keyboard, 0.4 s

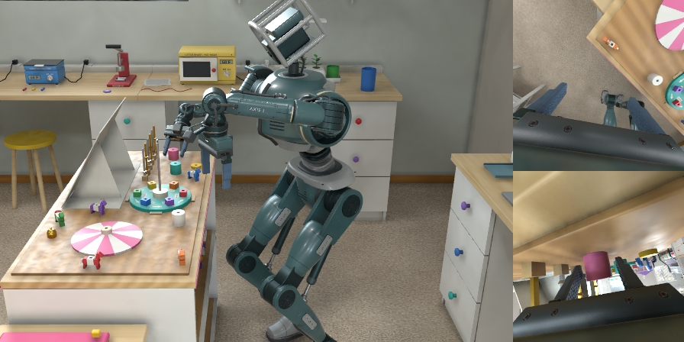R -327 853 2279, -17 57 -80, 98 0 -21, 60. L -106 632 1509, 0 100 0, -50 0 86, 110. Base. Camera 887, 0 38 93, 100 0 0

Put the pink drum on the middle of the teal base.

R> a1 f1 x30
